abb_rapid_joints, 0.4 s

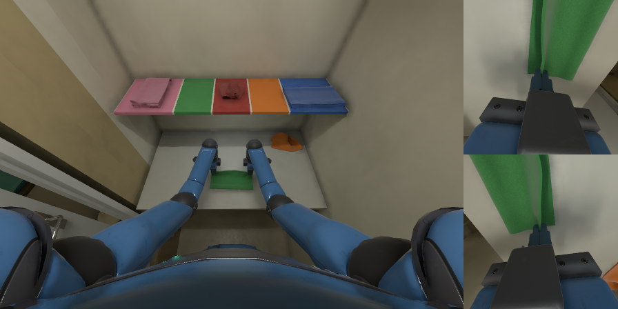R joints -12 26 64 1 -95 -77, 560 -110 876, -9 0 -100, 100 -3 -9, 3. L joints -12 28 61 1 -94 -80, 566 109 873, -9 0 -100, -100 3 9, 3. Torso joints 780. Base. Head 0 54. Camera 103 0 1696, 58 0 -81, 0 -100 0
T_ROB_R: MoveAbsJ [-11.9,26.1,64.2,1.2,-95.3,-76.6], vmax, fine, tool0;
T_ROB_R: g_MoveTo 2.9;
T_ROB_L: MoveAbsJ [-11.9,27.6,61.3,1.1,-94.0,-79.6], vmax, fine, tool0;
T_ROB_L: g_MoveTo 3.2;
Set_torso [779.8];
Set_base [0.0,0.0,0.0];
Set_head [0.1,54.3];

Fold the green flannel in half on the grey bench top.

T_ROB_R: MoveAbsJ [-11.5,30.6,51.7,1.4,-88.7,-77.1], vmax, fine, tool0;
T_ROB_R: g_MoveTo 0.0;
T_ROB_L: MoveAbsJ [-11.6,32.5,47.9,1.3,-87.0,-80.2], vmax, fine, tool0;
T_ROB_L: g_MoveTo 0.3;
Set_base [0.1,-0.1,0.0];
